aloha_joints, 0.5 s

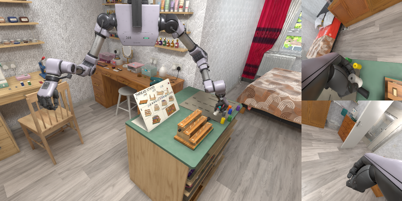R joints 11 25 104 18 -78 14, 530 -410 1058, 0 0 -100, 99 -14 0, 3, tips 15 37 125, 21 56 125, 5 55 125, -12 57 122, -30 57 109. L joints -23 46 88 25 -80 98, 220 608 875, -17 -27 -95, 14 -96 25, 22, tips 15 -28 124, 22 -65 125, 5 -65 124, -12 -41 59, -27 -39 54. Torso joints 783. Base. Camera 1219 130 1510, -87 -3 -49, -4 100 2
[-0.402, 0.804, 1.533, 0.432, -1.388, 1.714, 0.23, 0.015, -0.028, 0.124, 0.022, -0.065, 0.125, 0.005, -0.065, 0.124, -0.012, -0.041, 0.059, -0.027, -0.039, 0.054, 0.188, 0.437, 1.820, 0.319, -1.359, 0.237, 0.04, 0.015, 0.037, 0.125, 0.021, 0.056, 0.125, 0.005, 0.055, 0.125, -0.012, 0.057, 0.122, -0.030, 0.057, 0.109, 0.783, 0.000, 0.000, 0.000]

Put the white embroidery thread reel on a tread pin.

[-0.398, 0.819, 1.619, 0.475, -1.332, 1.400, 0.07, 0.016, -0.032, 0.123, 0.022, -0.061, 0.124, 0.005, -0.063, 0.124, -0.012, -0.042, 0.059, -0.027, -0.039, 0.054, 0.188, 0.437, 1.820, 0.320, -1.358, 0.237, 0.04, 0.014, 0.038, 0.124, 0.021, 0.056, 0.125, 0.005, 0.056, 0.125, -0.012, 0.057, 0.122, -0.030, 0.057, 0.109, 0.783, 0.000, 0.000, 0.000]
